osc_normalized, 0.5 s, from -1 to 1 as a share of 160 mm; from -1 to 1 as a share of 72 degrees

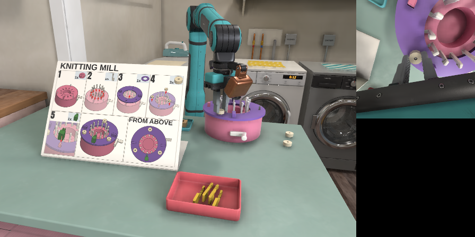R 629 172 115, 0 0 -100, -66 75 0, 24. Camera 1497 212 399, -92 -20 -35, -21 98 1

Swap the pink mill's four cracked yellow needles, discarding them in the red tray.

[0.001, -0.004, 0.005, 0.000, -0.002, -0.826, 1.00]
